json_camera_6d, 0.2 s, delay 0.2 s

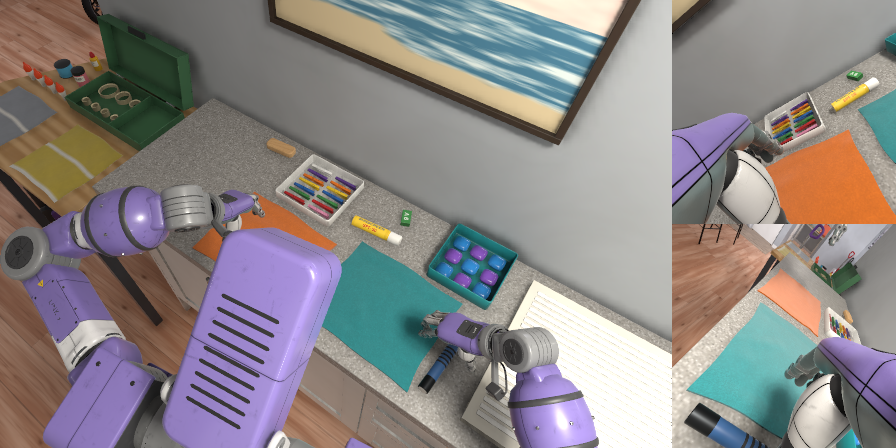R 232 259 935, 2 52 85, -75 -55 36, 96, tips 15 -12 123, 21 106 124, 4 106 125, -13 107 122. L -194 17 956, -1 58 81, -44 73 -53, 96, tips 15 12 123, 21 -106 124, 4 -106 125, -13 -107 122. Base. Camera 1013, 1 -58 -81
{"right": {"position": [0.232, 0.259, 0.935], "rotation": [-0.658, 0.649, -0.382, -0.752, -0.553, 0.359], "gripper": 0.096, "thumb": [0.015, -0.012, 0.123], "index": [0.021, 0.106, 0.124], "middle": [0.004, 0.106, 0.125], "ring": [-0.013, 0.107, 0.122]}, "left": {"position": [-0.194, 0.017, 0.956], "rotation": [0.900, 0.357, -0.249, -0.436, 0.730, -0.526], "gripper": 0.096, "thumb": [0.015, 0.012, 0.123], "index": [0.021, -0.106, 0.124], "middle": [0.004, -0.106, 0.125], "ring": [-0.013, -0.107, 0.122]}, "base": [0.000, 0.000, 0.000]}

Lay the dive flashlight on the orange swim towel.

{"right": {"position": [0.227, 0.273, 0.929], "rotation": [-0.641, 0.624, -0.447, -0.767, -0.525, 0.369], "gripper": 0.096, "thumb": [0.015, -0.012, 0.123], "index": [0.021, 0.106, 0.124], "middle": [0.004, 0.106, 0.125], "ring": [-0.013, 0.107, 0.122]}, "left": {"position": [-0.194, 0.017, 0.957], "rotation": [0.900, 0.358, -0.249, -0.436, 0.730, -0.526], "gripper": 0.096, "thumb": [0.015, 0.012, 0.123], "index": [0.021, -0.106, 0.124], "middle": [0.004, -0.106, 0.125], "ring": [-0.013, -0.107, 0.122]}, "base": [0.000, 0.000, 0.000]}
